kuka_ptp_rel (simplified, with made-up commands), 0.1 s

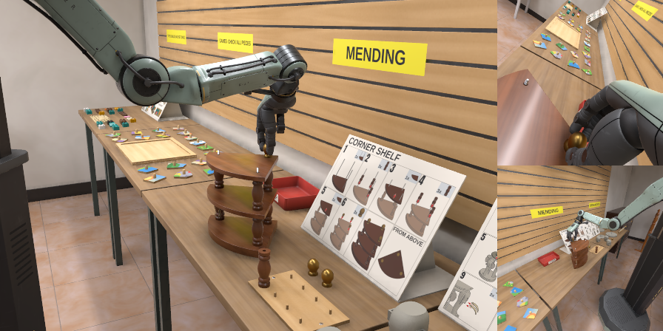R joints 58 33 67 36 -90 -73, 511 -446 249, 1 0 -100, 95 33 1, 19, tips 20 37 149, 31 75 150, 8 75 150, -14 52 67. Torso joints 821. Base. Camera -750 -599 576, 95 16 -29, 16 -99 0

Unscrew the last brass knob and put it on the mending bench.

PTP_REL {A1 -0.02, A2 1.67, A3 -3.03, A4 0.41, A5 -1.32, A6 -3.88}
GRIP(4.8)
SET_thumb({thumb_x -1.0, thumb_y -3.0, thumb_z 1.1})
SET_index({index_x 0.9, index_y 1.1, index_z 1.0})
SET_middle({middle_x 0.0, middle_y 2.0, middle_z 1.0})
